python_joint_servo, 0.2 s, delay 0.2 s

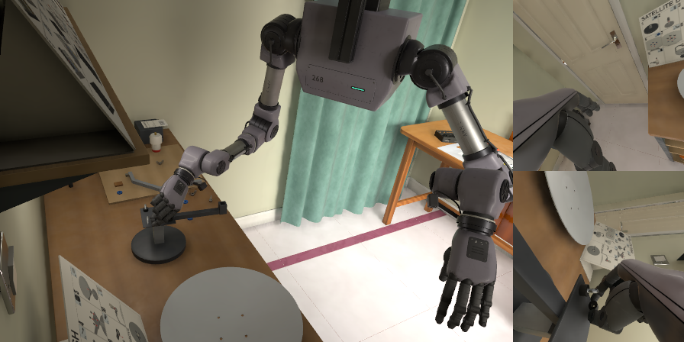R joints -14 9 105 11 -30 -59, 480 -341 137, 58 -47 -67, 69 71 10, 3, tips 15 33 124, 22 59 126, 5 44 74, -11 40 66, -27 38 59. L joints -1 43 124 26 -82 33, 461 420 306, 0 0 -100, -98 -20 0, 96, tips 15 12 123, 26 -105 124, 5 -106 125, -16 -106 122, -40 -102 103. Torso joints 630. Base. Camera 1124 346 857, -76 -42 -50, -53 84 9
right.servo_j([-0.238, 0.161, 1.831, 0.198, -0.515, -1.035])
right.gripper.move(0.003)
right.move_thumb(0.015, 0.033, 0.124)
right.move_index(0.022, 0.059, 0.126)
right.move_middle(0.005, 0.044, 0.074)
right.move_ring(-0.011, 0.040, 0.066)
right.move_little(-0.027, 0.038, 0.059)
left.servo_j([-0.026, 0.745, 2.164, 0.461, -1.434, 0.571])
left.gripper.move(0.096)
left.move_thumb(0.015, 0.012, 0.123)
left.move_index(0.026, -0.105, 0.124)
left.move_middle(0.005, -0.106, 0.125)
left.move_ring(-0.016, -0.106, 0.122)
left.move_little(-0.040, -0.102, 0.103)
torso.move(0.630)
base.move(0.000, 0.000, 0.000)

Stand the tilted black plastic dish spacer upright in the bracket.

right.servo_j([-0.242, 0.169, 1.857, 0.205, -0.537, -1.020])
right.gripper.move(0.000)
right.move_thumb(0.016, 0.038, 0.122)
right.move_index(0.021, 0.055, 0.124)
right.move_middle(0.005, 0.044, 0.070)
right.move_ring(-0.011, 0.040, 0.062)
right.move_little(-0.027, 0.038, 0.056)
left.servo_j([-0.025, 0.743, 2.165, 0.460, -1.435, 0.571])
